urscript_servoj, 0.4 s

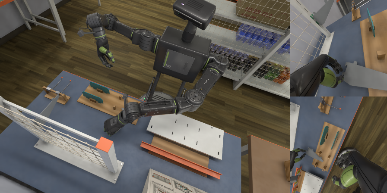R joints 105 109 -71 125 125 -96 130, 277 -345 1015, 32 86 -40, 0 -42 -91, 33, tips 15 22 124, 24 71 126, 7 71 126, -10 40 66, -21 40 60. L joints 87 -13 -88 46 83 -56 3, 558 -198 834, -1 6 -100, -56 83 6, 10, tips 15 -34 125, 24 -60 126, 6 -60 125, -10 -40 66, -22 -39 59. Torso joints 295. Base. Camera 817 -12 1632, -55 -11 -83, -35 93 11
servoj([1.8341, 1.8976, -1.2378, 2.1740, 2.1829, -1.6711, 2.2741]) # right
rq_move(166) # right
set_thumb([0.015, 0.022, 0.124]) # right
set_index([0.024, 0.071, 0.126]) # right
set_middle([0.007, 0.071, 0.126]) # right
set_ring([-0.010, 0.040, 0.066]) # right
set_little([-0.021, 0.040, 0.060]) # right
servoj([1.5168, -0.2296, -1.5283, 0.7947, 1.4409, -0.9847, 0.0504]) # left
rq_move(227) # left
set_thumb([0.015, -0.034, 0.125]) # left
set_index([0.024, -0.060, 0.126]) # left
set_middle([0.006, -0.060, 0.125]) # left
set_ring([-0.010, -0.040, 0.066]) # left
set_little([-0.022, -0.039, 0.059]) # left
set_torso([0.295])
set_base([0.000, 0.000, 0.0000])

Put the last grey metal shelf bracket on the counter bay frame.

set_thumb([0.015, 0.023, 0.124]) # right
servoj([1.5002, -0.2632, -1.5228, 0.7268, 1.4450, -0.9740, 0.0089]) # left
set_index([0.024, -0.060, 0.125]) # left
set_ring([-0.010, -0.040, 0.065]) # left
set_little([-0.021, -0.039, 0.060]) # left
set_base([0.000, 0.000, -0.0002])
